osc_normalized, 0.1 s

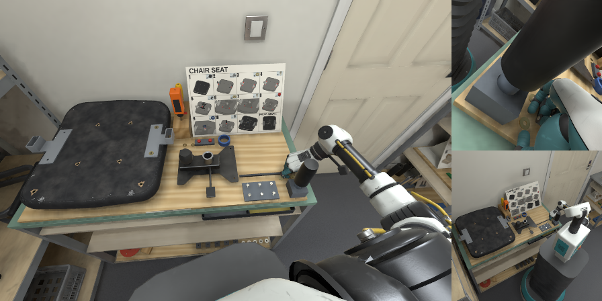R 355 -420 11, 1 2 -100, 22 97 2, 15, tips 17 26 106, 17 69 108, 7 44 74, -10 40 66, -22 39 60. Base. Head -20 50. Camera 72 -32 677, 59 -22 -78, -34 -94 0

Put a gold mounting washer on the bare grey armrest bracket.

[-0.002, 0.004, -0.006, 0.000, 0.000, 0.000, 0.68, 0.000, 0.000, 0.000, 0.000, 0.000, 0.000, 0.000, 0.000, 0.000, 0.000, 0.000, 0.000, 0.000, 0.000, 0.000, 0.000, 0.000, 0.000, 0.000, 0.000]
